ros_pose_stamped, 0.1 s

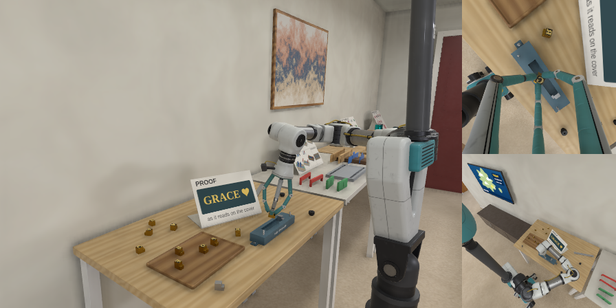R 438 20 97, 19 11 -98, 56 -83 2, 16, tips 0 -13 198, 14 6 199, -14 5 199. Base. Camera -222 870 544, 70 -68 -21, -69 -72 0
pose: {position: {x: 0.4377, y: 0.0198, z: 0.0965}, orientation: {x: -0.949, y: -0.293, z: -0.109, w: 0.024}}
gripper: {position: 0.0156}
thumb: {thumb_x: 0.0000, thumb_y: -0.0126, thumb_z: 0.1976}
index: {index_x: 0.0138, index_y: 0.0057, index_z: 0.1989}
middle: {middle_x: -0.0140, middle_y: 0.0054, middle_z: 0.1985}
base: {forward: 0.0000, left: 0.0000, turn_left: 0.000}

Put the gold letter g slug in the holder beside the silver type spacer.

pose: {position: {x: 0.4571, y: -0.0339, z: 0.0851}, orientation: {x: -0.992, y: -0.123, z: -0.015, w: 0.004}}
gripper: {position: 0.0009}
thumb: {thumb_x: 0.0000, thumb_y: -0.0117, thumb_z: 0.1973}
index: {index_x: 0.0061, index_y: 0.0042, index_z: 0.1968}
middle: {middle_x: -0.0066, middle_y: 0.0036, middle_z: 0.1966}
base: {forward: 0.0000, left: -0.0001, turn_left: 0.000}
